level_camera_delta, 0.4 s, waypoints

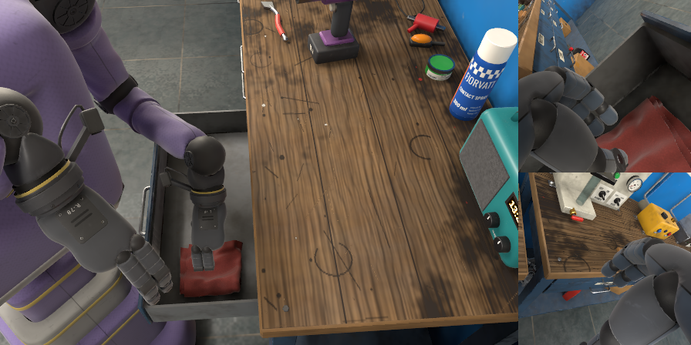R -155 476 219, 0 100 0, 75 0 -66, 83, tips 17 -11 104, 26 92 107, 7 92 107. L -109 785 376, 1 100 -3, -6 4 100, 25, tips 16 -20 105, 26 -61 107, 7 -61 107. Camera 1585, 0 81 59, 100 1 0

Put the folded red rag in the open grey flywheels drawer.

R500500500500500500500 L502533467500500499501t500500500i500500500m500501499
